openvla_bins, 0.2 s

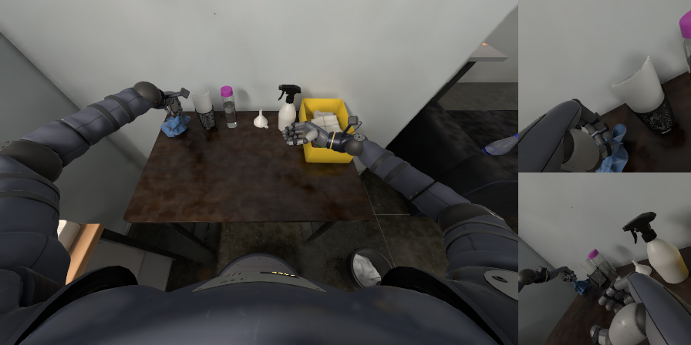R 103 -125 614, -95 30 6, -23 -82 52, 32, tips 15 24 124, 21 71 126, 4 70 125, -13 71 122, -27 73 109. L -340 -251 739, 0 40 92, 19 90 -39, 0, tips 15 -42 122, 20 -56 125, 4 -55 124, -13 -52 121, -27 -54 109. Base. Head 0 57. Camera 1300, 0 -54 -84

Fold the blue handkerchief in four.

128 128 128 128 128 128 85 128 128 128 128 128 128 128 128 128 128 128 128 128 128 128 129 125 103 129 127 132 0 128 128 128 128 128 128 128 128 128 128 128 128 128 128 128 128 128 128 128 128
